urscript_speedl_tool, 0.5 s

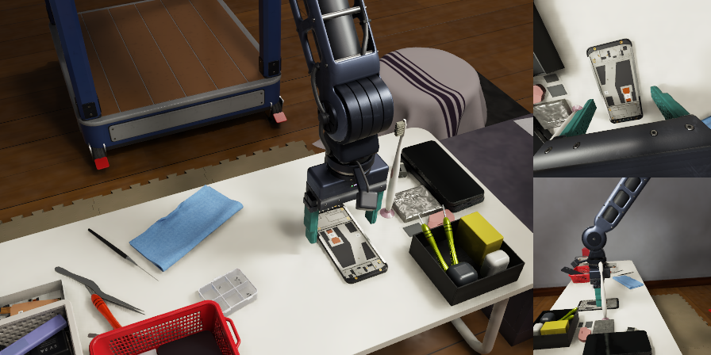R 115 681 640, 0 100 0, -92 0 -39, 96. Camera 716, 0 67 74, 100 1 0

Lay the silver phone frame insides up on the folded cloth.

speedl(in_tool([0.005, 0.000, 0.015, 0.00, 0.00, 0.02]), a=5)
rq_move(33)
